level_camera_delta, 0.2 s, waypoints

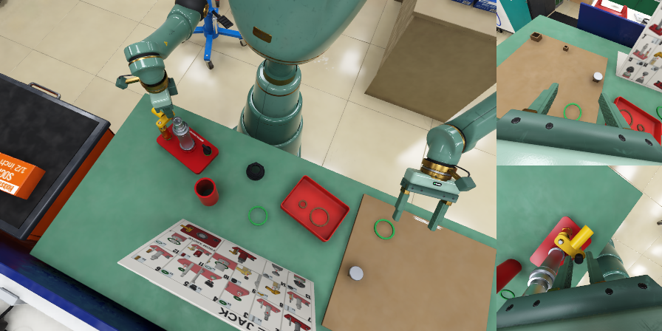R -234 720 465, 0 100 0, -30 0 95, 25. L 416 689 129, -21 62 -76, -96 0 27, 76. Base. Camera 853, 1 93 37, 100 -1 0

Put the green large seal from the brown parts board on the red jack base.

R500493501 L500500500 B500500500
